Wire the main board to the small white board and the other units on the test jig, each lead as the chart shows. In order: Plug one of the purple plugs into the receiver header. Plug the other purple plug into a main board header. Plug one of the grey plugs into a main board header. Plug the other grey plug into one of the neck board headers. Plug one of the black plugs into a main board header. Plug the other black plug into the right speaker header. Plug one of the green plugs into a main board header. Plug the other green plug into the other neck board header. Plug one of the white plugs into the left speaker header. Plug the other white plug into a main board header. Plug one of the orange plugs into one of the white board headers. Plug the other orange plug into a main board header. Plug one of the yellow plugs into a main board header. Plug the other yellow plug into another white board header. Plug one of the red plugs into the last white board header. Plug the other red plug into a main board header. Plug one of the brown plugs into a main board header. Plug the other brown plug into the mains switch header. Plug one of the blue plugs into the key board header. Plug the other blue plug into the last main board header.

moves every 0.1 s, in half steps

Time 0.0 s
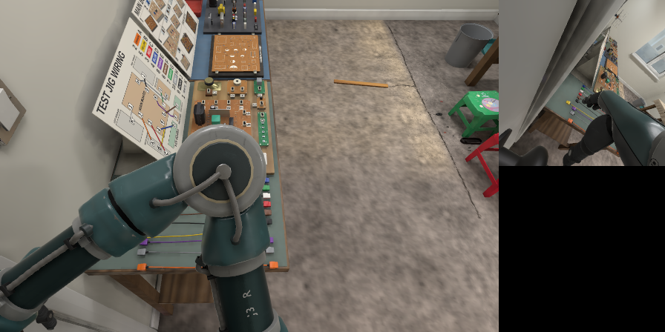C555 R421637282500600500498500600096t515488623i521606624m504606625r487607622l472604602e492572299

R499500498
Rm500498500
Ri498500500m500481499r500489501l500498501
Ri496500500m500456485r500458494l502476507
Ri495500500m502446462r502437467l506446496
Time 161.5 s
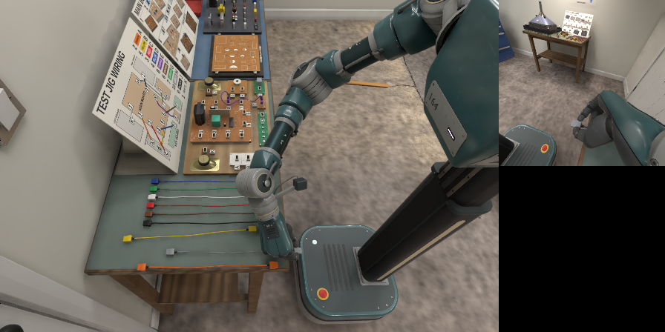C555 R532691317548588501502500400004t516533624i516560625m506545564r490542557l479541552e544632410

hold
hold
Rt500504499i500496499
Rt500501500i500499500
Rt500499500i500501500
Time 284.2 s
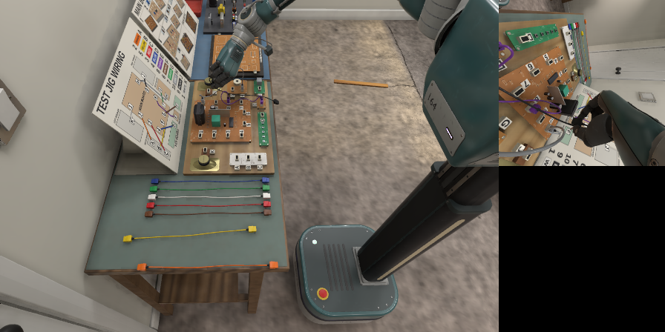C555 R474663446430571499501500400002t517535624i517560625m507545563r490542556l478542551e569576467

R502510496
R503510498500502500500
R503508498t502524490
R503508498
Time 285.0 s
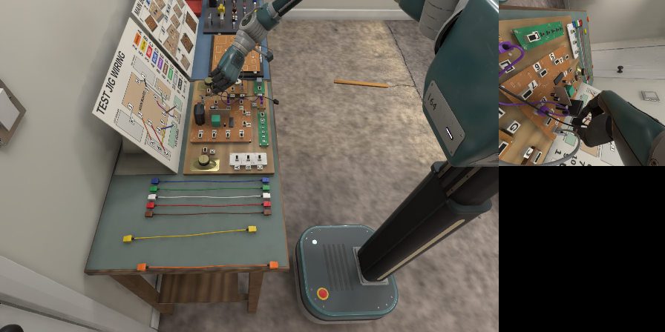C555 R475668446429571501499500400002t517535624i517560625m507545563r490542556l478542551e568578467

R505510497
R503508498
R502508499
R502510499501502502500
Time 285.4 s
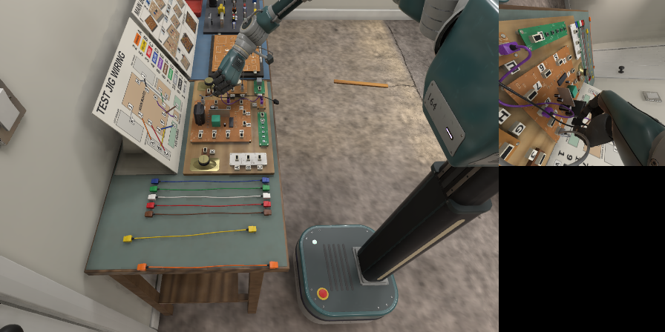C555 R475671446429571501499500400002t517535624i517560625m507545563r490542556l478542551e567579466

R503508498
R503508498t501525489
R503510498
R502510496
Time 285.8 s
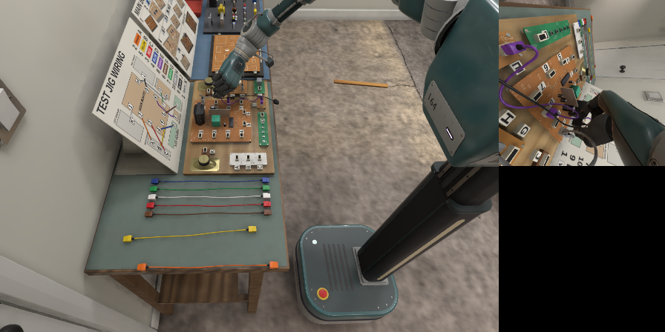C555 R475673446429570502498500400002t515536624i517560625m507545563r490542556l478542551e567581466

R502508499
R502508499
R502510499
R503508501
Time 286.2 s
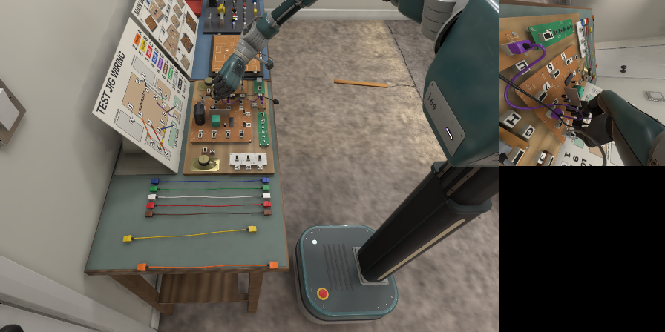C555 R475675447429570501498500400002t514536624i517560625m507545563r490542556l478542551e565582465

R502506503
R501506506
R501504506
R502502508
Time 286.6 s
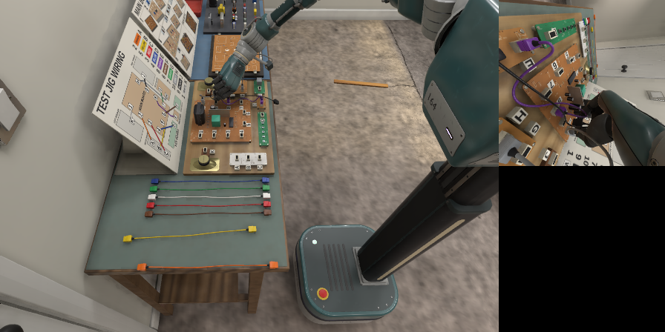C555 R475677448429570501498500400002t513536624i517560625m507545563r490542556l478542551e565583465

R502500511
R502500511
R502500508
R502500508
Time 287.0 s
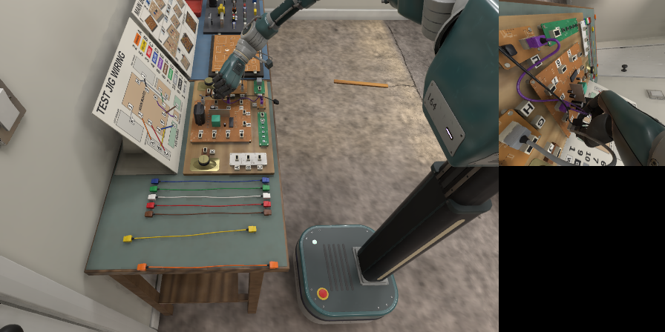C555 R475677451429570502498500400002t513536624i517560625m507545563r490542556l478542551e564584464

R503498510
R503498510
R502500508
R501504506
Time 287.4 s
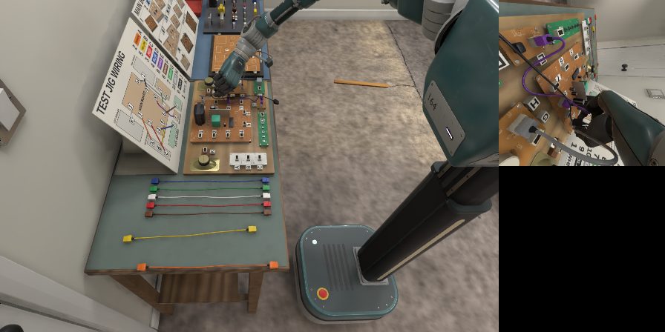C555 R475678453429570501498500400002t513536624i517560625m507545563r490542556l478542551e564584464

R501506506
R501506502
R501504495
R503502489
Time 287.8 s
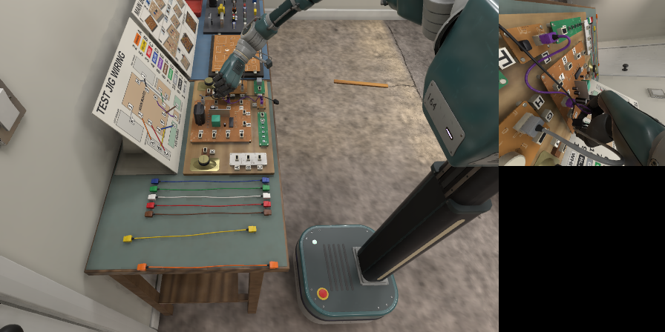C555 R475679453429570502498500400002t513536624i517560625m507545563r490542556l478542551e563585464

R502500487
R502498487
R502498487
R503498489
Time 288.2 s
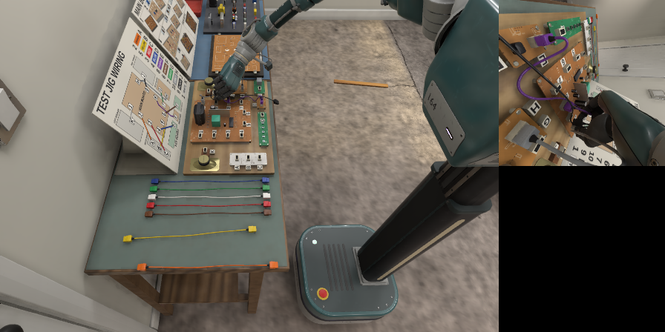C555 R475680451429570502498500400002t513536624i517560625m507545563r490542556l478542551e563585464

R503498489
R502498492
hold
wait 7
R502498499
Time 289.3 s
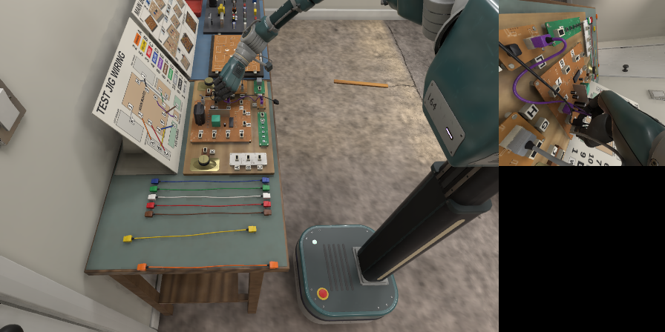C555 R475680450429570502498500400002t513536624i517560625m507545563r490542556l478542551e563585464

R504498502
R503498505
R503496510
R503496510
